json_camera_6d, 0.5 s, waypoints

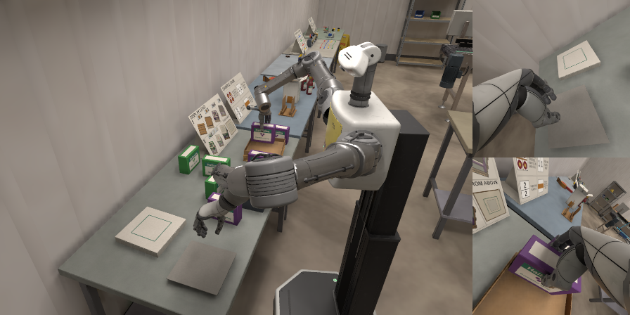R 165 -187 1943, 0 86 51, 28 -49 82, 51, tips 13 17 134, 25 84 135, 6 84 135, -11 84 132. L -89 258 1116, 0 86 51, 100 4 -8, 27, tips 15 -29 135, 25 -72 135, 6 -72 135, -11 -73 131. Base. Camera 986, 0 -86 -51
{"right": {"position": [0.165, -0.187, 1.943], "rotation": [-0.960, -0.142, 0.241, 0.280, -0.494, 0.823], "gripper": 0.051, "thumb": [0.013, 0.017, 0.134], "index": [0.025, 0.084, 0.135], "middle": [0.006, 0.084, 0.135], "ring": [-0.011, 0.084, 0.132]}, "left": {"position": [-0.089, 0.258, 1.116], "rotation": [0.089, -0.511, 0.855, 0.996, 0.044, -0.077], "gripper": 0.027, "thumb": [0.015, -0.029, 0.135], "index": [0.025, -0.072, 0.135], "middle": [0.006, -0.072, 0.135], "ring": [-0.011, -0.073, 0.131]}, "base": [0.000, 0.000, 0.000]}

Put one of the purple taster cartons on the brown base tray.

{"right": {"position": [0.164, -0.179, 1.948], "rotation": [-0.962, -0.137, 0.235, 0.272, -0.494, 0.826], "gripper": 0.036, "thumb": [0.016, 0.056, 0.122], "index": [0.024, 0.061, 0.130], "middle": [0.006, 0.071, 0.132], "ring": [-0.011, 0.078, 0.131]}, "left": {"position": [-0.089, 0.258, 1.115], "rotation": [0.089, -0.512, 0.855, 0.996, 0.044, -0.077], "gripper": 0.027, "thumb": [0.015, -0.029, 0.135], "index": [0.025, -0.071, 0.135], "middle": [0.007, -0.072, 0.135], "ring": [-0.011, -0.072, 0.131]}, "base": [0.000, 0.000, 0.000]}
